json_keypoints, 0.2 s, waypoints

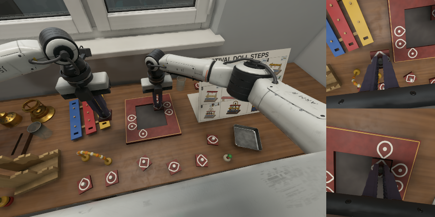R 556 -70 38, 0 0 -100, 0 -100 0, 11. L 458 151 168, 0 0 -100, 0 -100 0, 11. Base. Head -11 54. Camera 141 -14 582, 57 -11 -81, -20 -98 0
{"right": {"points": [556.9, -69.8, 157.7, 556.5, -54.1, 37.7, 556.4, -85.2, 37.7]}, "left": {"points": [457.3, 151.1, 288.2, 457.6, 135.6, 168.2, 457.6, 166.8, 168.2]}, "base": [0.0, 0.0, 0.000], "head": [-0.198, 0.950]}

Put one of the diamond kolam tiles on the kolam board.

{"right": {"points": [558.4, -71.9, 153.6, 558.1, -58.0, 33.6, 558.0, -85.7, 33.5]}, "left": {"points": [457.4, 150.9, 288.6, 457.7, 137.1, 168.6, 457.7, 164.7, 168.6]}}
